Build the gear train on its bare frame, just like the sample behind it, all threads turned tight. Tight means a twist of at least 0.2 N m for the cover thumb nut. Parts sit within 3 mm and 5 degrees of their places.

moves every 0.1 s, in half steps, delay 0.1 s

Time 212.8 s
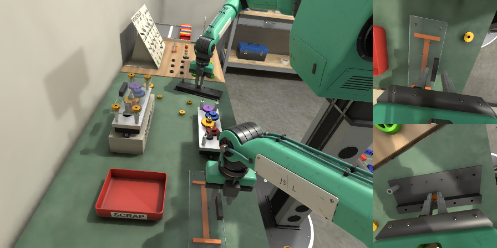C538 R528633496500600500595500470012e575535564 L535626329500600500600500498034e584542256

R502470500
R500464500
R500452498e504478504
R502444492
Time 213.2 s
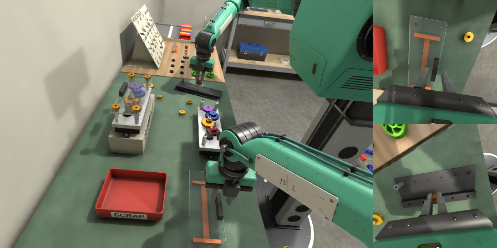C538 R528626496500600500595500470012e576533565 L535626329500600500600500498034e584542256

R505446472500506500500
R509454450500512500500
R508464428500516500500
R508474416500518500500
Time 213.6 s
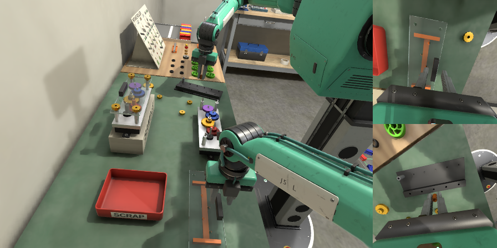C538 R529616489500600500593500464012e575530565 L535626329500600500600500498034e584542256

R509482412500518500500e425508458
R509486412500518500500
R510486414500520500500
R507484414498520500500
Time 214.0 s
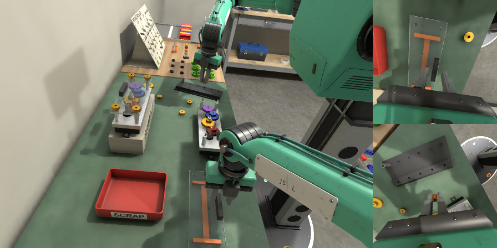C538 R531612470500600501588500452012e560532556 L535627329500600500600500498034e584542256

R507482412498520500500
R509480410500520500500e428512432
R511484410500518500500e430512426
R513490412498518500500e438516424
